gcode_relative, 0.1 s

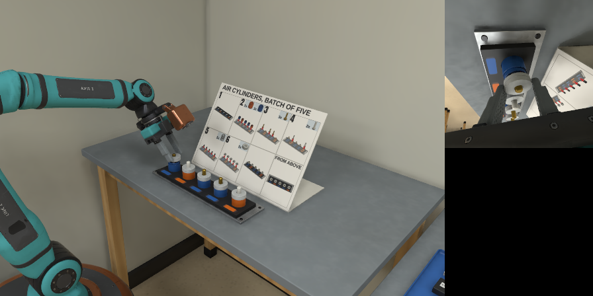R 480 70 74, 39 -37 -84, 78 62 9, 41. Base. Camera 161 -1068 664, 36 83 -43, 92 -39 1

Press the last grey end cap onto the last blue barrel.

G91 G1 X-0.7 Y-0.1 Z-1.0 A0.0 B0.0 C0.0 S32.0
